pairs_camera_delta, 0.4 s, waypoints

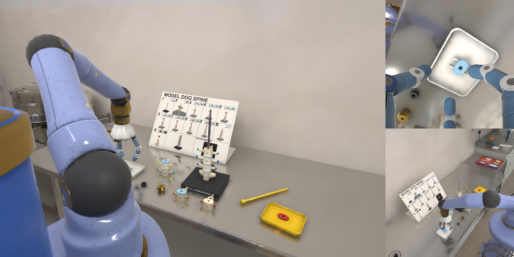R -275 118 944, -3 94 34, 41 -30 86, 58, tips 0 -37 147, 32 19 147, -32 19 147. Base. Camera 525, 4 -94 -35

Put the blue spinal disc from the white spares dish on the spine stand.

position x=-6 y=+24 z=+17 rotation rx=+0.3 ry=-0.1 rz=+0.2 grip=-1 thumb thumb_x=+0 thumb_y=-1 thumb_z=+0 index index_x=+1 index_y=+1 index_z=+0 middle middle_x=+0 middle_y=+0 middle_z=+0
